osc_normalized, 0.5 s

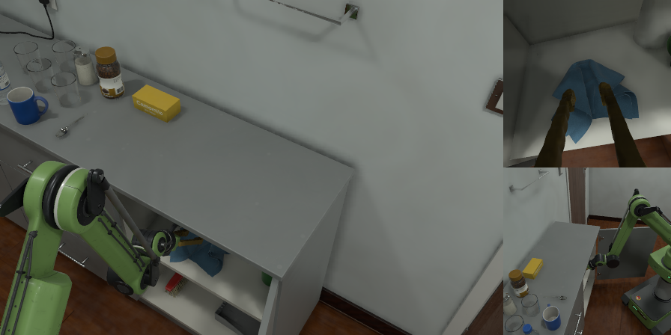R 696 -438 548, 50 -51 -70, -71 -71 0, 40. Camera -288 -367 1893, 67 -18 -72, -22 -97 3

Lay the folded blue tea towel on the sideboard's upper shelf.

[-0.016, -0.055, -0.116, 0.068, 0.070, 0.000, 0.60]
